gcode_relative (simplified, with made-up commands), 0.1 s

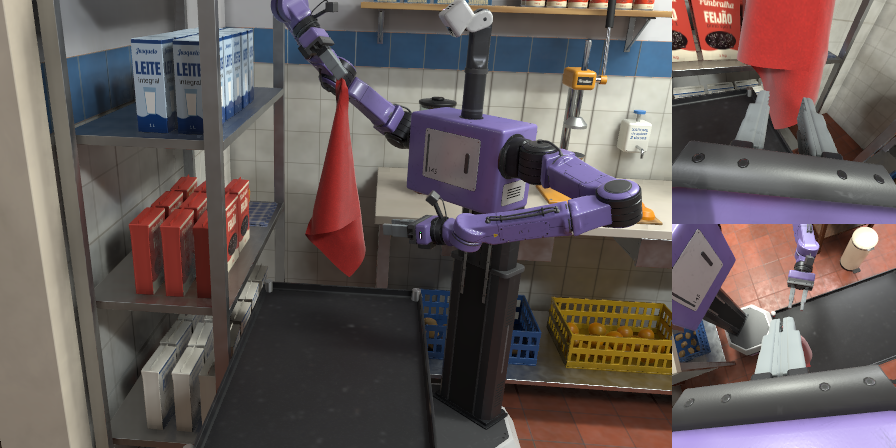R 478 -92 1464, -31 60 -74, 84 54 9, 2. L 435 78 1095, 24 -96 -17, -97 -24 0, 33. Camera 1513 1101 1651, -61 -71 -35, -76 65 3

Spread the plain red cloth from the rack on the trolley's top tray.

T1 G91 G1 X0.0 Y0.0 Z0.0 A0.0 B0.0 C0.0 S4.3
